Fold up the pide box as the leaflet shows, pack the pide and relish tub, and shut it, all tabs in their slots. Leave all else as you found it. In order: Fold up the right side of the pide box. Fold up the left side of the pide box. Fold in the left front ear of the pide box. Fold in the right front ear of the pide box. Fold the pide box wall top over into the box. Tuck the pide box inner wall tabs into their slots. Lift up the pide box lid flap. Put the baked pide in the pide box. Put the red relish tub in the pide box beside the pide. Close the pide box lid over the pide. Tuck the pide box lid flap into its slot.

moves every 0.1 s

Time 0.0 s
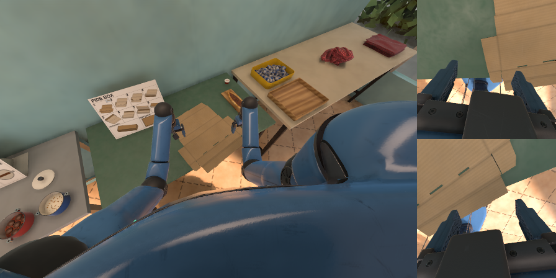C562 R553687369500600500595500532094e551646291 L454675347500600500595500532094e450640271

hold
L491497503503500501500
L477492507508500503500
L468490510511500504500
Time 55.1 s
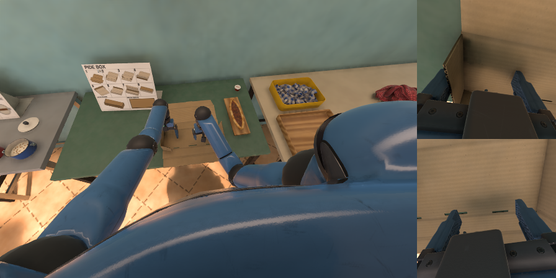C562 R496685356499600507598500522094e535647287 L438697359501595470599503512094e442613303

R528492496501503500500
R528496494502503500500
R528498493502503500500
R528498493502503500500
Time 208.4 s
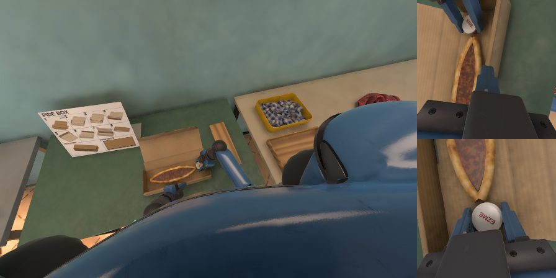C562 R487705315452587487472499596048e555650253 L470691286531574559523555420000e438632173

R500501500500500499522
R500500500
R500500500500500500500
R501499500
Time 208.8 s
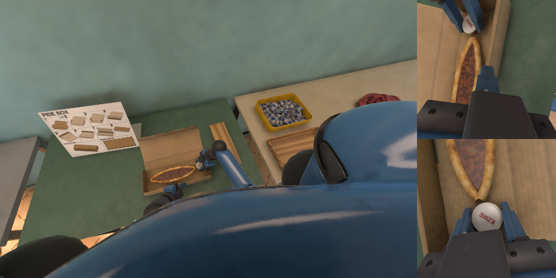C562 R487705315452587487472499596048e555650253 L470691286531574559523555420000e438632173

R501494500
R501488501
R502482501501500498500
R503478501501500497500
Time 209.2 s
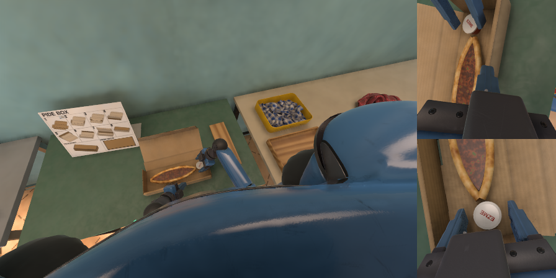C562 R488700315453587488472499596070e555650253 L470691286531574559523555420000e438632173

R502485500
R501495500500500499500
hold
hold
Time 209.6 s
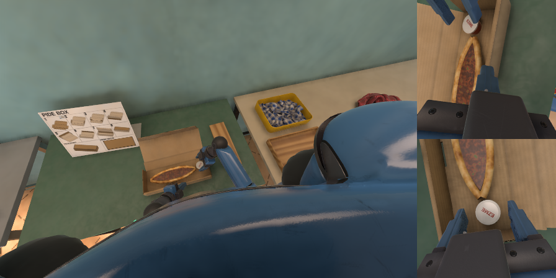C562 R489696315455588488472499596070e555650253 L470691286531574559523555420000e438632173

R506486505501500496508 L500501500502501501500
R512473511502500493514 L499502500504501502500
R513476516502500492500 L499501501505500501500
R513485521502500491518 L500500501505500501500
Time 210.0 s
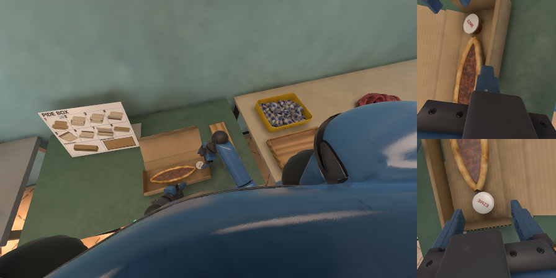C562 R493688319462592490472499596084e553651257 L470691286531572563522559422000e437631173

R513490528503500490500 L500501500505500501500
R513491533503500490503 L499501500505500501500
R511492536502500490500 L499502500
R508494537502500490500 L500504500
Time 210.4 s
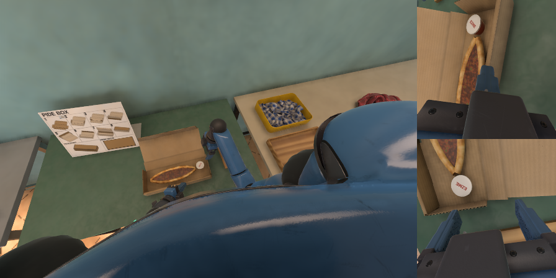C562 R498684333476597494472499596093e547651269 L470692286530568567521564426000e433630172

R505496537503500490500 L500504500
R503498536503500491500 L500504499
R501501536503500491500 L500503499
R499504536503500491500 L500503500
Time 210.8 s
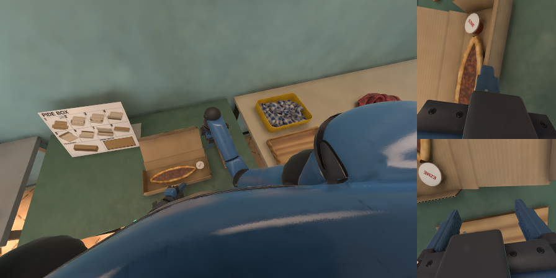C562 R499684350491600498472500596093e540648283 L470694286530568567521564426000e433630172

R493505533503500492500 L500503500
R489504527502500494500
R492502515502500496500
R498500505
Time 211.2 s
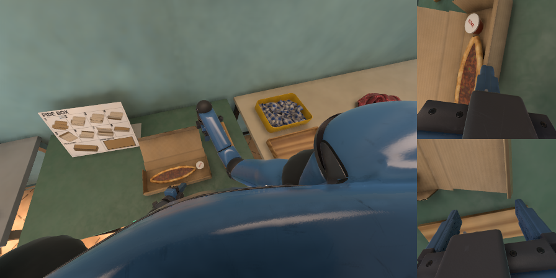C562 R496685361500600501472499596093e534644292 L470694285530568568521564426000e433630172

L500503500
hold
R497500499
R485502495499500501500 L500504501
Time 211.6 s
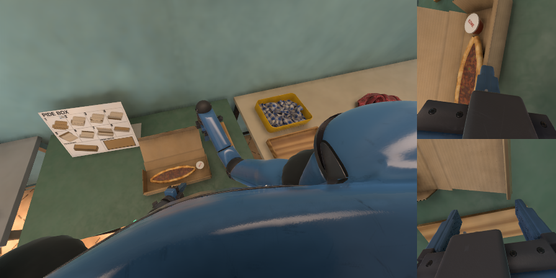C562 R496685361500600501472499596093e533644292 L469694286530567568521565427000e433630172

R472503491 L500505500
R466503491499501500500
R465502493 L500506500
R467501492
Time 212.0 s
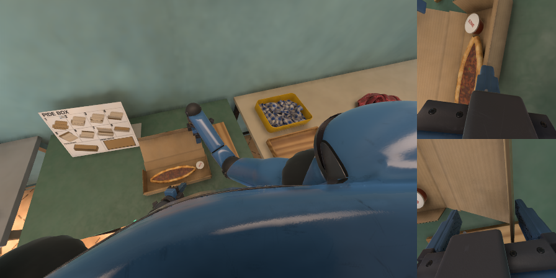C562 R482686357500600500473500596093e528643294 L470694286530567568521565427000e433630172

R469500490
R474500490
R481499491
R490498492
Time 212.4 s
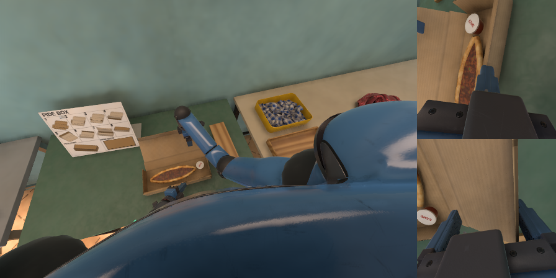C562 R471686353500600500473500596094e523641294 L470694286530567568521565427000e433630172

R498498493
R502497492
R503494491499499500500
R504492489500499500500
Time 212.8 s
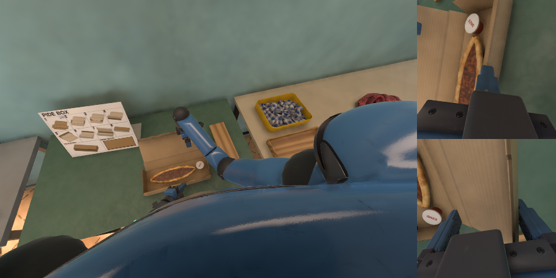C562 R470683350499600501473499596094e523642292 L469694286530567568521565427000e433630172

R505490487
R505489484501500500500
R505489483502500500500
R506489481503500500500
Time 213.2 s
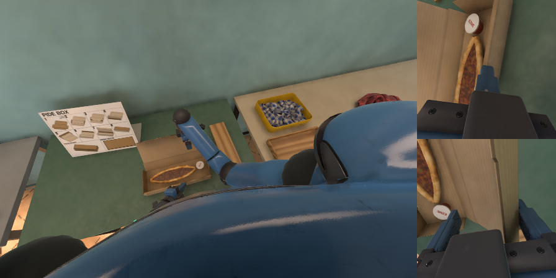C562 R472678344498600505473495596094e526644287 L469694286530567568521565427000e433630172

R506489480503500501500
R506490477503499501500
R506491477504499501500
R504495485
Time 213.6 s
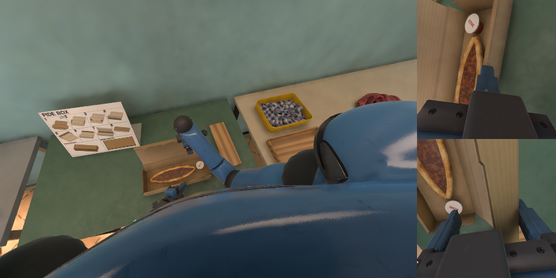C562 R475673334496599512473488595093e531647279 L469694286530567568521565427000e433630172

R502500496500500500500
hold
hold
R503498490502500500500
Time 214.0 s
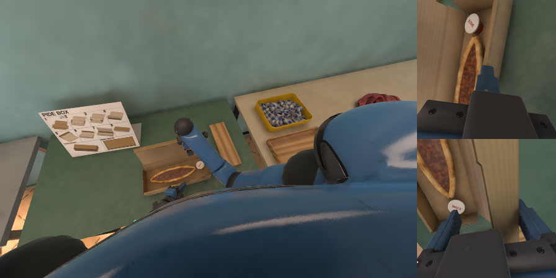C562 R475672333496599512473487595094e532648278 L470694286530567568521565427000e433630172

R506495481505500501500
R507495477506500502500
R507496477506500502500
R506499478506500501500
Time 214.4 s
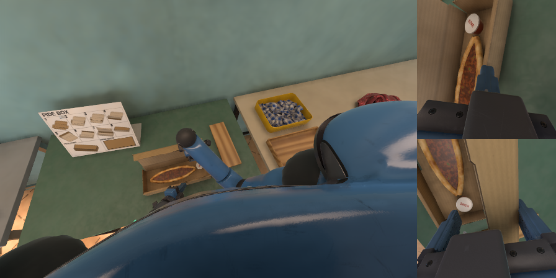C562 R478670324493597521473478594093e539650270 L469694286530567568521565427000e433630172

R506502479507500501500
R505505478507500502500
R504508478507500502500
R505511479506500502500
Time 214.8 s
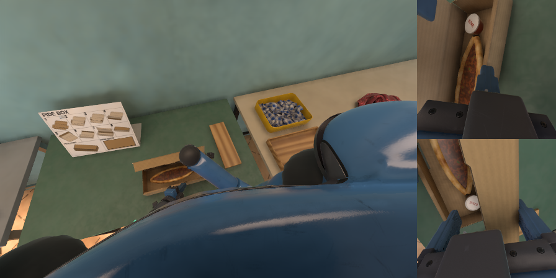C562 R480672314491594533474466590094e550651262 L469694286530567568521565427000e433630172

R506513480505500502500
R506515483504500501500
R505516487
R504517489
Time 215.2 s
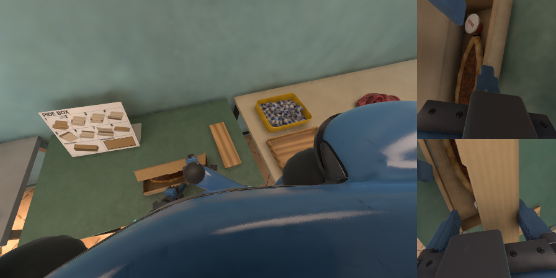C562 R482675306488591541475458587094e561650260 L469694286530567568521565427000e433630173

R503518491498500499500 L499506501
R502515496
hold
hold
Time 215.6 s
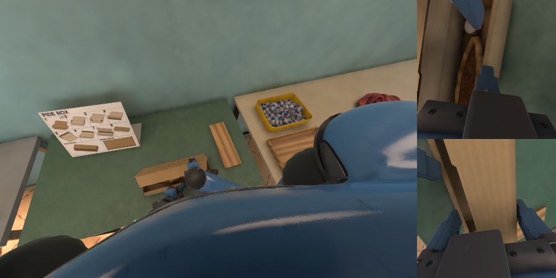C562 R483680303488591540475458587094e564650259 L469694286530567568521565427000e433630172

hold
L500501501
L500497500
R500503499 L501492499
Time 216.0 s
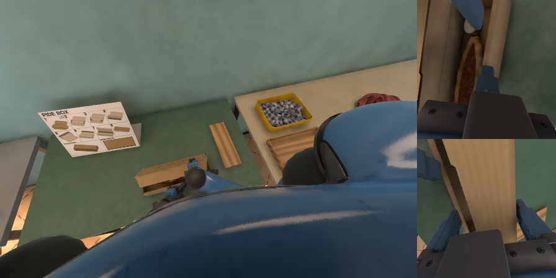C562 R484680303488591540475458588094e564650258 L470693285530568567521564426000e433630172

R501504497 L502489495
R502505494 L502487490
R502507492498500499500 L503484488
R503508491 L503483491
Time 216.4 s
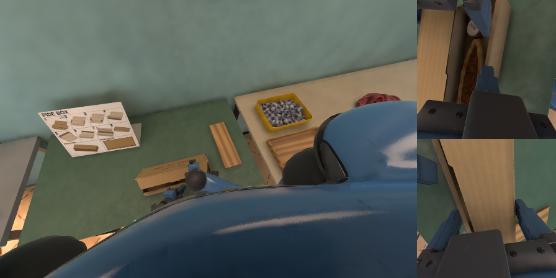C562 R484682300489591539475459588094e566649258 L471687282530568567521564426000e424626171

R503509492498500499500 L501484497
R503508494497500499500 L499488505
R503507495497500499500 L498494510
R502507497497500499500 L498501512
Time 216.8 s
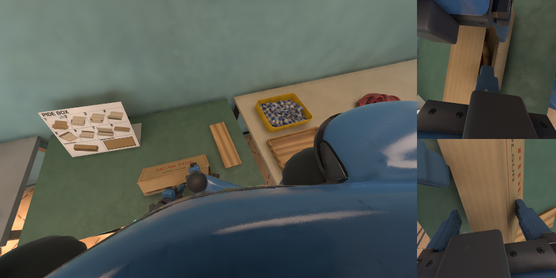C562 R485684298489592538475461589094e568649258 L471682283530568567521564426000e427626170

R502507497 L498506512
R501508496497500499500 L498508512
R501509495496499498500 L499508512
R501508495495499498500 L499506512
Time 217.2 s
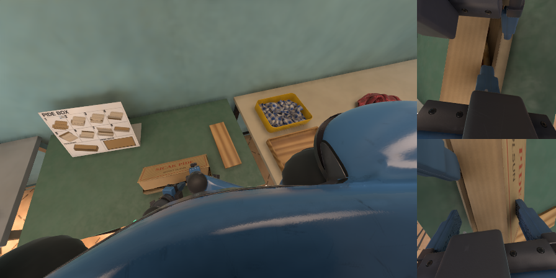C562 R485685297489592538476461589094e568649258 L469687286530569566521563425000e434629171

R501508496 L499504512
R502508496 L499503511
R502508496495499498500 L499501510
hold
